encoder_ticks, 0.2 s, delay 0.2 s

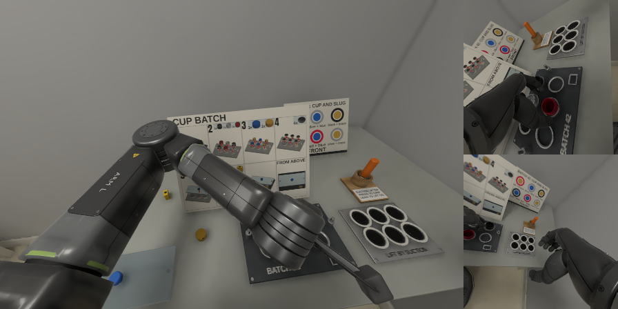R joints 145 77 -73 129 -72 108 -125, 300 -303 303, 0 0 -100, 100 0 0, 60, tips 15 10 124, 21 85 126, 4 85 125, -12 85 122, -27 83 111. L joints 100 12 -88 129 56 -91 90, 349 -67 61, 0 0 -100, -90 44 0, 60, tips 15 -9 124, 24 -84 126, 6 -84 126, -10 -41 64, -21 -39 58. Torso joints 190. Base. Camera 155 24 462, 72 25 -65, 29 -96 -5
3694,2930,1216,3517,1233,3280,625,60,15,10,124,21,85,126,4,85,125,-12,85,122,-27,83,111,3191,2189,1045,3513,2680,1017,3073,60,15,-9,124,24,-84,126,6,-84,126,-10,-41,64,-21,-39,58,190,0,0,2048

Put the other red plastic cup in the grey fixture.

3694,2930,1216,3518,1233,3280,624,60,15,9,124,21,84,126,4,85,125,-12,85,122,-28,87,109,3318,2175,1174,3462,2868,952,3068,60,15,-8,125,24,-84,125,6,-84,126,-10,-40,66,-21,-39,59,190,0,0,2048
